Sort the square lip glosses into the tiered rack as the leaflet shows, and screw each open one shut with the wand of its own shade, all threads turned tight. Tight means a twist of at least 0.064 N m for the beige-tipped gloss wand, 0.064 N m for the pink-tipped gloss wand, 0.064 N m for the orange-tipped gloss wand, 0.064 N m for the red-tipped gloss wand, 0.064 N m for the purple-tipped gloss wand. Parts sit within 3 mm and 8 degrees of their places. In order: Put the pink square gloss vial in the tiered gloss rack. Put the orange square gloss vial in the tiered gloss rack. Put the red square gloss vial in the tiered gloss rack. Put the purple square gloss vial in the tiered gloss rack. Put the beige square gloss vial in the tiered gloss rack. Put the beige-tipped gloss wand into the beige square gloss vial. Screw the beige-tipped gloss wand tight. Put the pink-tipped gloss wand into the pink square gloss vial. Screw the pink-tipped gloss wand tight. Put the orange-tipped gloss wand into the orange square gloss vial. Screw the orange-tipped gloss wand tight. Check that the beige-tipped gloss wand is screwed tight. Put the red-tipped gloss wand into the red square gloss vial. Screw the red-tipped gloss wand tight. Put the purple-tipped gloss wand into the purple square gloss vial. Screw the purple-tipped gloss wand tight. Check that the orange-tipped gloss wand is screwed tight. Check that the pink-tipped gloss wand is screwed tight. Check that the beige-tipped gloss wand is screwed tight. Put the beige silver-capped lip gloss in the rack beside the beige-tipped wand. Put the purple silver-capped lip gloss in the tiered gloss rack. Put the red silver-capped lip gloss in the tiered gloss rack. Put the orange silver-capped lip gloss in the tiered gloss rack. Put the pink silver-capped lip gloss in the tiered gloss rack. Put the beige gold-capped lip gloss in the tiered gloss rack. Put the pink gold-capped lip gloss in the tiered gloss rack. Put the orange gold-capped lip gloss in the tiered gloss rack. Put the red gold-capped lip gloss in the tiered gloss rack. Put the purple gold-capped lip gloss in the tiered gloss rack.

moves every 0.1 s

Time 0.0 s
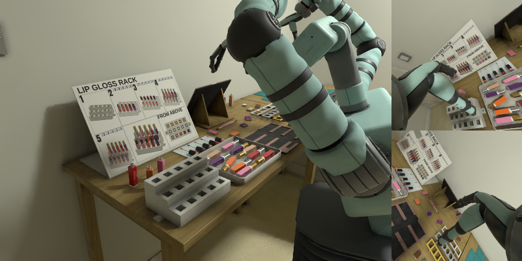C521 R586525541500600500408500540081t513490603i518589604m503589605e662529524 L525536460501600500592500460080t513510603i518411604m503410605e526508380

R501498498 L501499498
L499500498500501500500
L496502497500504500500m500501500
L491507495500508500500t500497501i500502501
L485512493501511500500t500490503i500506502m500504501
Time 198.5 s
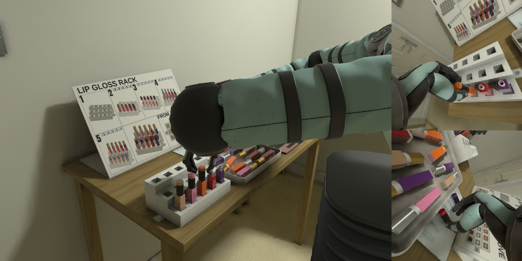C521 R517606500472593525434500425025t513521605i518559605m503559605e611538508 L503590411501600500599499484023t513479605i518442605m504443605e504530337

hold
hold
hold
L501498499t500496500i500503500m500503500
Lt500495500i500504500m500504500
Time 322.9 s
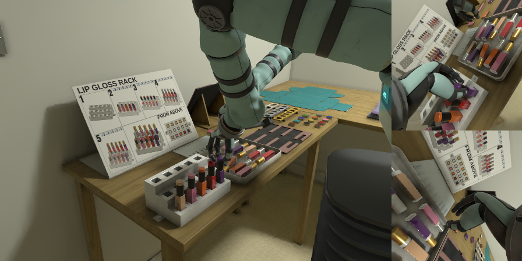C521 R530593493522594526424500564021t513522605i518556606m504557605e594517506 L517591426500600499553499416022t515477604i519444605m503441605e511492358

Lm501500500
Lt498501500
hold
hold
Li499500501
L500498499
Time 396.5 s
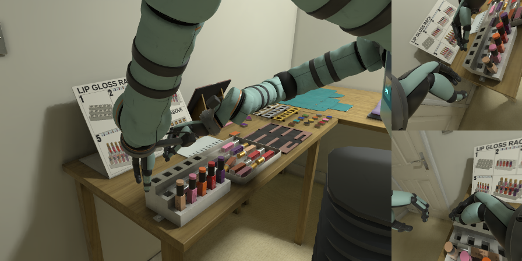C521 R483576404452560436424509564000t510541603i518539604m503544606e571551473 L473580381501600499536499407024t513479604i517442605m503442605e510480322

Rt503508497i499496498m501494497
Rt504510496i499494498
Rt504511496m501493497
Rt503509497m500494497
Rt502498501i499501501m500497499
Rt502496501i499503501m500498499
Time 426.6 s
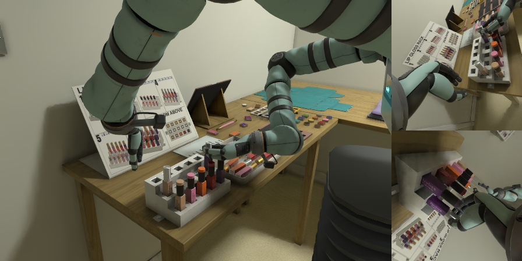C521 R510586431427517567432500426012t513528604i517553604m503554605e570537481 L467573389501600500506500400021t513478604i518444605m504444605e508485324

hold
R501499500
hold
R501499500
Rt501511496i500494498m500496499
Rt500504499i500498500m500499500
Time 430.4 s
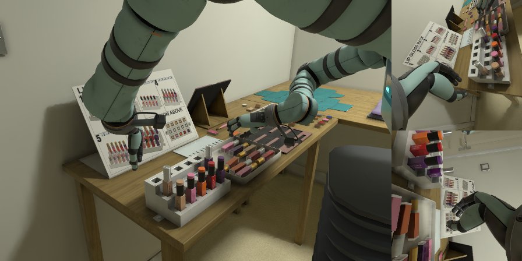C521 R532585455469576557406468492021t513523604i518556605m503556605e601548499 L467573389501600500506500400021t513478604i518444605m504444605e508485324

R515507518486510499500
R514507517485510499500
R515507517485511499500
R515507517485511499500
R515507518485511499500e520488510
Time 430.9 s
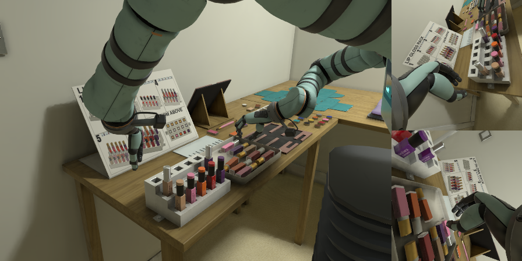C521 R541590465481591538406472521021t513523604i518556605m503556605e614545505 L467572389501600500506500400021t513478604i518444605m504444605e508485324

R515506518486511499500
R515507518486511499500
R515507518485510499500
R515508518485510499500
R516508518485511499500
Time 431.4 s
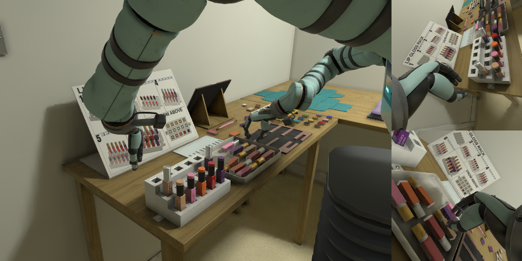C521 R549595474488598513413483546021t513523604i518556605m503556605e626536509 L467572390501600500506499400021t513478604i518444605m504444605e508485324

R516508518485511499500
R515508518486510499500e518479504
R513509516487509499500
R511511513489508499500
R507515507494505500500
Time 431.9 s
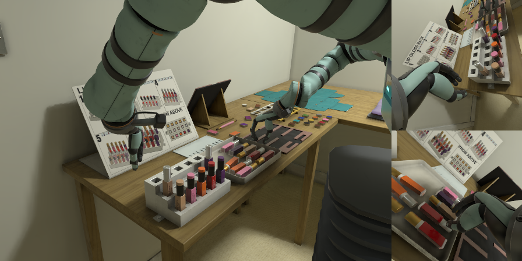C521 R556601483490599489423499564021t513523604i518556605m503556605e636527511 L468572390501600499506499400021t513478604i518444605m504444605e508485325

R503516501498501500500
R501513499
R501507500
R501502499
hold
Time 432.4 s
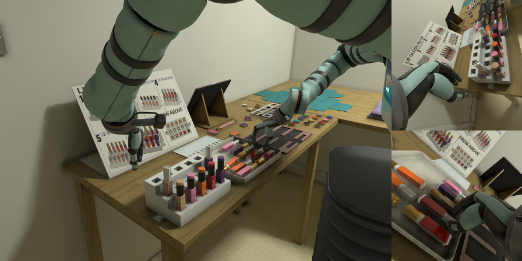C521 R557608484490599487424501565021t513523604i518556605m503556605e637531510 L467573390501600499506499400021t513478604i518444605m504444605e508485325

hold
hold
hold
R500499499
hold
R500498499
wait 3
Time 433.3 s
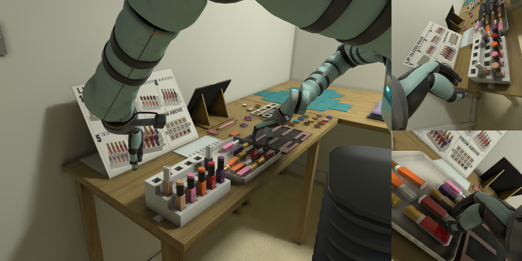C521 R557608483490599487424501565021t513523604i518556605m503556605e636531510 L468572390501600499506499400021t513478604i518444605m504444605e508485325

R502501500
R503502501499501501500
R503502501
R502502500t500497500i500503500m500504500
R500501500t500492500i500508500m500510500
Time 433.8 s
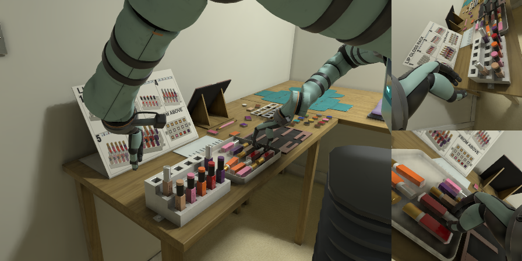C521 R558609484489599487424501565023t513521604i518557605m503557605e637532510 L468572390500600500506499400021t513478604i518444605m504444605e508485325

Rm500511500
Rm500510500
Rm501506500
hold
R501499499
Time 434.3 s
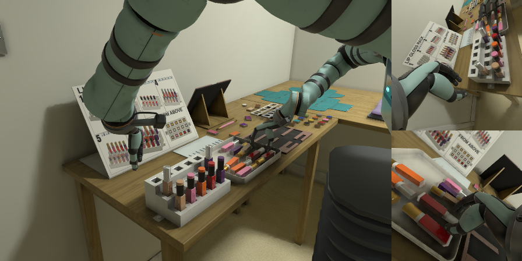C521 R557610484489599487424501565038t513515604i518564605m504568605e637532510 L467573390501600499506499400021t513478604i518444605m504444605e508485325

Rm500500501
Rt500503500i500498500
R500500499t500505500i500496500m499493500
R501502499i500495500m499489500
R501503499t500504500i500496500
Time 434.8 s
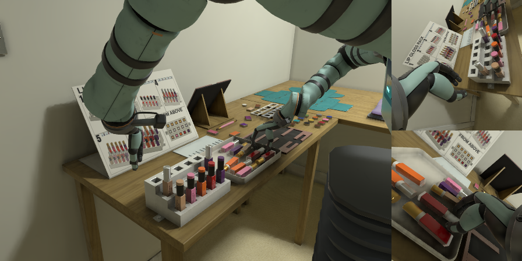C521 R558610484489599487424501565028t513519604i518560605m503561605e637533510 L468572390501600499506499400021t513478604i518444605m504444605e508485325

R500502499i500497500m500495500
R501501499t500502500m500500499
Rt501508498i500495499m500498499
Rt500501500i500499500m500499500
Rt500506499i500496499m500497500
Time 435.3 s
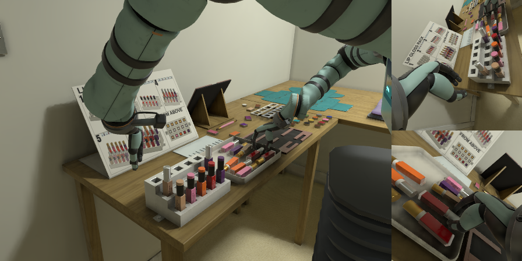C521 R558611484489599487424501565019t513524604i518555605m503557605e637533509 L468572390500600499506499400021t513478604i518444605m504444605e508485325

Rt500499500i500501500m500501500
Rt500499501i500500501m500498501
Rt500501501i500498501m500496501
hold
Rt500505500i500494500m500494500
Rt499500500i500494500m500494500
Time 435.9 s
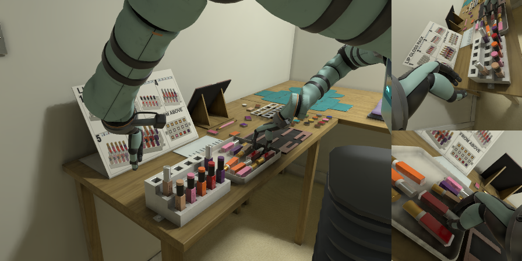C521 R558611484489599487424501565015t513525605i518553606m503553606e637533509 L468572390501600499506499400021t513478604i518444605m504444605e508485325

Rt500504499i500498499m500498499
Rt501512496i499495497m500498498
Rt502519493i499492496m500497497
R500497500t501519493i499490496m501495497
R500494500t501517494i500489496
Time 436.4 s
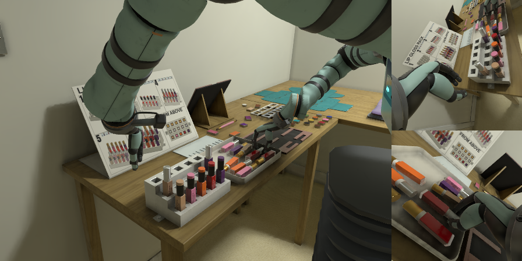C521 R557611484489599486424501565012t513527604i517552605m503552605e637533509 L468572390501600499506499400021t513478604i518444605m504444605e508485325

R500491499501499500500m501494498
R499488499502498501500
R497487499507495501500
R494487499513491501500
R493488498515489501500
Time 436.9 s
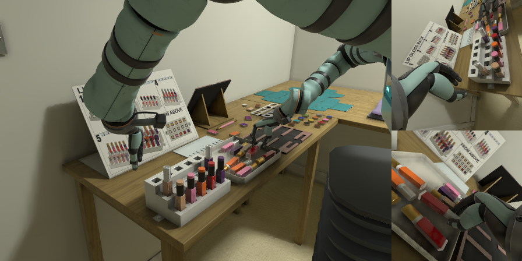C521 R556606484489599497419493559012t513527604i518552605m504553605e636532510 L468572390500600499506499400021t513478604i518444605m504444605e508485325

R493488498515489501500
R491487497514489501500e490501501
R490487496514489501500
R489487494515489501500
R489486491515490501500
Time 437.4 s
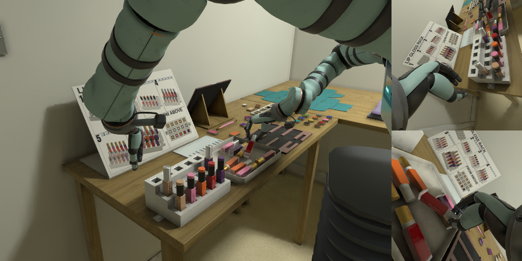C521 R550599483486596522409478536012t513527604i518552605m504553605e631533510 L467572390501600499506499400021t513478604i518444605m504444605e508485324

R488486490515489502500
R488486490515489502500
R488486490515489501500
R488487490515489501500e484502498
R487486488514489501500
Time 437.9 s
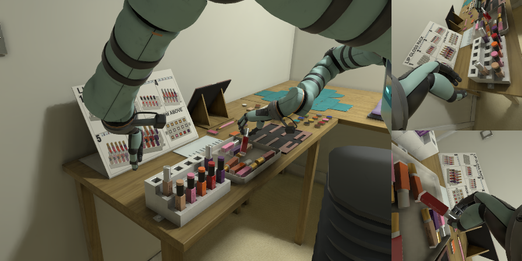C521 R543592479476586545405470508012t513527604i518552605m504553605e624536509 L468572390501600499506499400021t513478604i518444605m504444605e508485324

R486486486514489501500
R486487484515489501500
R485487483515489502500
R485486483514489502500
R485486483514489501500e478499496
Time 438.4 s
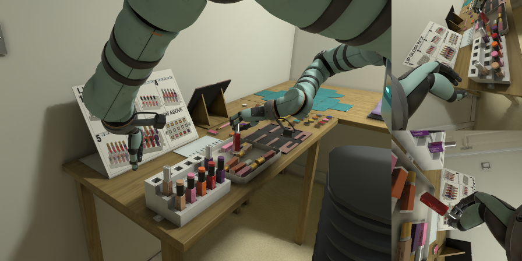C521 R534584471463570561407469479012t513527604i518552605m504553605e615539507 L467573390501600499506499400021t513478604i518444605m504444605e508485325

R485487483515489501500
R486487483515489501500
R486489482514489501500
R487491481514489501500
R487492481515489501500e479496493
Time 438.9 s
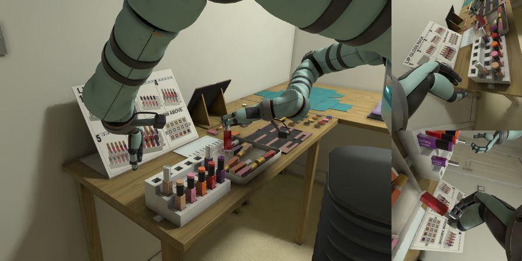C521 R525578461448551569415478452012t513527604i518552605m504553605e604539504 L467572389501600499506499400021t513478604i518444605m504444605e508485324

R487493481515489501500t503516494
R488494481514489501500
R488494481514489501500
R488494482514489501500e479491493
R489494482513490501500
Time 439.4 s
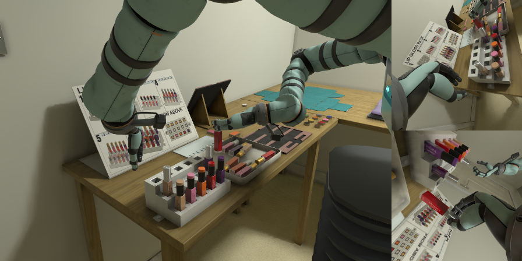C521 R516575451433529568428493431012t514527604i518552605m504552605e592536500 L467573389501600500506499400021t513478604i518444605m504444605e508485325

R492495487510493501500
R496496492506495500500
hold
R501498499
hold
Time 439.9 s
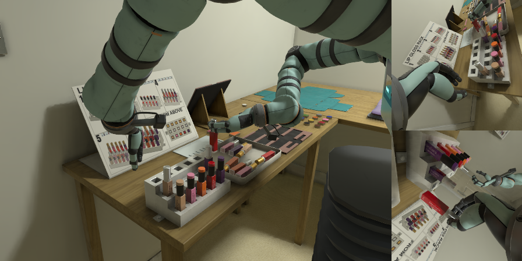C521 R514573447427522565434501425012t514527604i518552605m504552605e588534499 L467572389501600500506500400021t513478604i518444605m504444605e508485324

hold
R498497497
R494496493501500500500
R489494488502500501500
R484493484502500501500t501516494e481501486
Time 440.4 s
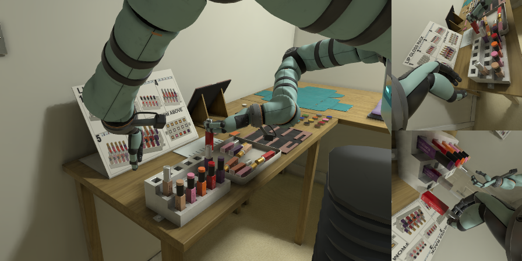C521 R509572443427520565433501425012t514527604i518552605m504552605e585535496 L467573389501600499506499400021t513478604i518444605m504444605e508485324

R482493480502500501500
R481494478502500501500
R482496476e479504479
R486499475
R496501476
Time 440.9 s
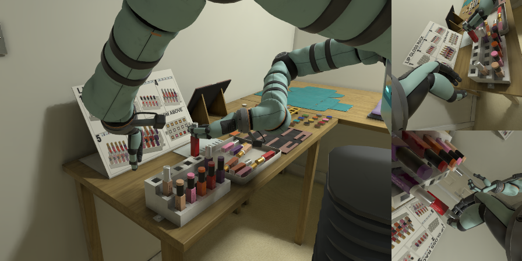C521 R500571430427518566433503426012t514527604i518552605m504552605e574538485 L467573389501600500506499400021t513478604i518444605m504444605e508485324

R506503477
R510505483
R510507489e498508492
R506509494
R502510498
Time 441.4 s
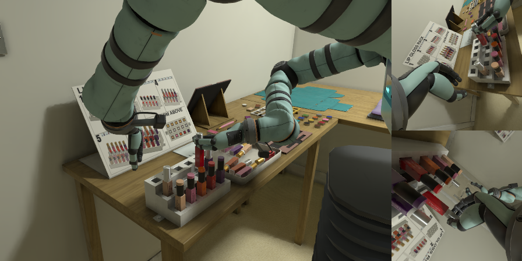C521 R503575423427518566433502425012t514527604i518552605m504552605e572544479 L467572389501600500506500400021t513478604i518444605m504444605e508485324

R501509500
R501508501
R502505501
R502503500t500516495
hold
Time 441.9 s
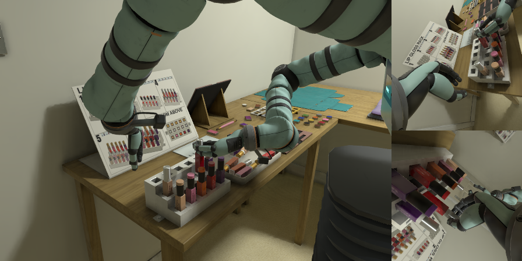C521 R503579423427518566433502425012t514527604i518552605m504552605e573546479 L467573389501600500506500400021t513478604i518444605m504444605e508485324

hold
hold
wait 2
R502498501
hold
hold
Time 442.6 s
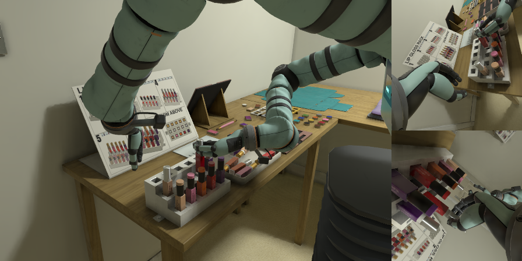C521 R503579424427518566433502425012t514527604i518552605m504552605e573546479 L467573389501600500506500400021t513478604i518444605m504444605e508485324

hold
R501500501499499501500
R501501501498498502500
R501501501
R501502501
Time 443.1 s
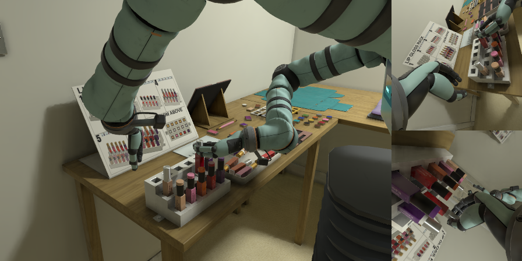C521 R503580424426518564435500424012t514527604i518552605m504552605e574546479 L467573389501600500506500400021t513478604i518444605m504444605e508485324

R501503500
R501503500
hold
hold
hold
R502502500
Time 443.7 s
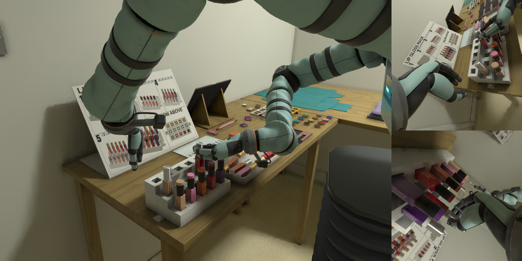C521 R503582424426518564435500424012t514527604i518552605m504552605e574547479 L467573389501600500506500400021t513478604i518444605m504444605e508485324

R502505500499500499500
R502506500
R501506500500500500500e498500497
R501504500
R502502500
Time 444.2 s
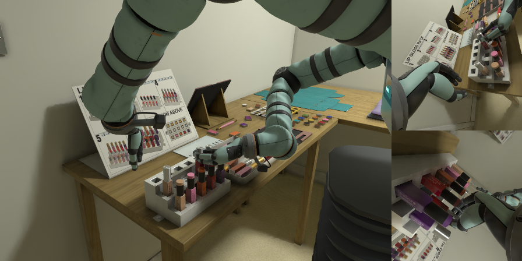C521 R503585424426519564435500424012t514527604i518552605m504552605e574548478 L467573389501600500506500400021t513478604i518444605m504444605e508485324

hold
R501499500
hold
hold
Rt501513496i499492498m500495498
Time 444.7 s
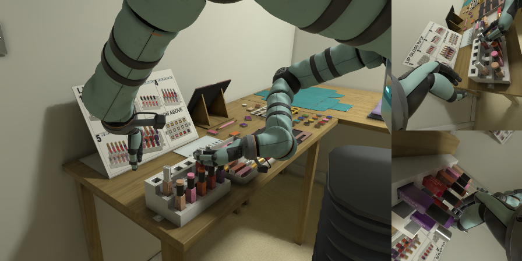C521 R503586424426519564435500424012t514527604i518552605m504552605e574548478 L467573389501600500506500400021t513478604i518444605m504444605e508485324

Rt500504499i500497499m500498499
Rt500499500i500501500m500501500
Rt500499500i500501500
Rt500499500i500502500m500502500
Rt500498500i500502500m500503500
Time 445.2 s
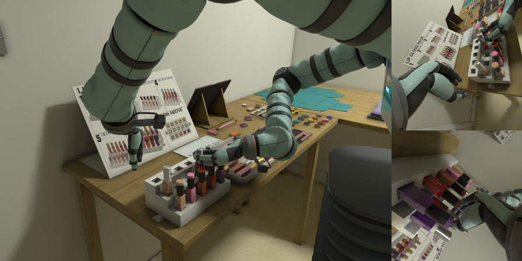C521 R503586424426519564435500424017t514525605i518554605m504554605e574548478 L467573389501600500506500400021t513478604i518444605m504444605e508485324

Rt500496500i500504500m500504500
hold
Ri500502500
Rt499499500
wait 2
R502496500
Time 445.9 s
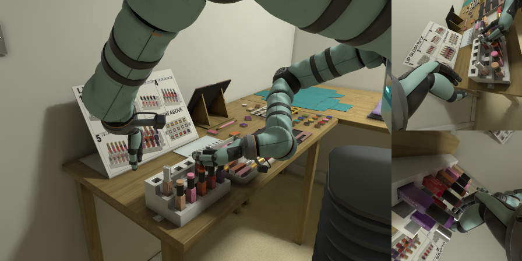C521 R503586424426519564435500424024t513521605i518558605m504558605e574548478 L467573389501600500506500400021t513478604i518444605m504444605e508485324

R502493500m499500500
R502488499
R503484499
R506483503498502500500
R508484507495504500500t500501500m500499500
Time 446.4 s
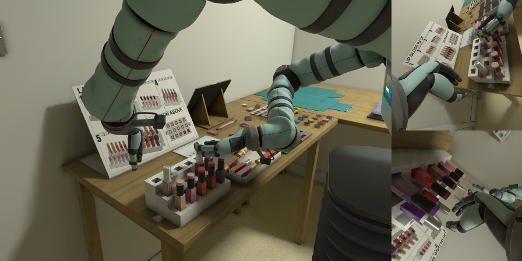C521 R505579424427521565433498426024t513521605i518558605m503558605e575547480 L467573389501600500506500400021t513478604i518444605m504444605e508485324

R513488512491507500500t500505499i499497499m500498499e510504509
R517491518487510500500t500501500i499499500m500499500
R519492520486511500500i500499500
R519492521486511500500
R518493520486511500500e520510510
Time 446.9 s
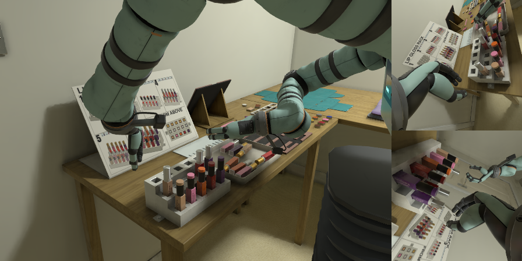C521 R515575435440539570421482442021t513523605i518556605m503557605e584552486 L467572389501600500506500400021t513478604i518444605m504444605e508485324

R517495518486511500500
R514500514486511500500
R511504511486511499500
R510506510486511499500
R509507510486511500500
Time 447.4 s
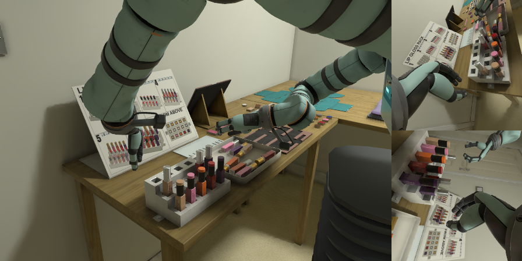C521 R522578442455560567411471466021t513522605i518556605m503557605e595560488 L467573389501600500506500400021t513478604i518444605m504444605e508485324

R509507510486511500500e514512497
R510507510486511499500
R510507510486511499500
R510508510486511500500
R511508510486511500500
